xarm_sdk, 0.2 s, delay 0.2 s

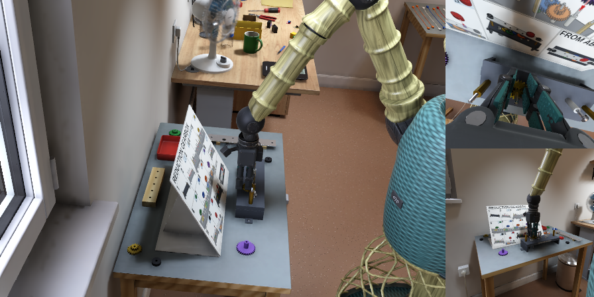R 602 -239 88, 0 0 -100, -27 -96 0, 22. Camera 1021 1069 1123, -21 -81 -55, -98 21 7
arm.set_servo_cartesian([601.8, -239.3, 88.2, 179.9, 0.2, -15.7])
arm.set_gripper_position(168)

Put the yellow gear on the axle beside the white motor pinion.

arm.set_servo_cartesian([601.0, -239.0, 78.5, 179.9, 0.1, -15.7])
arm.set_gripper_position(129)
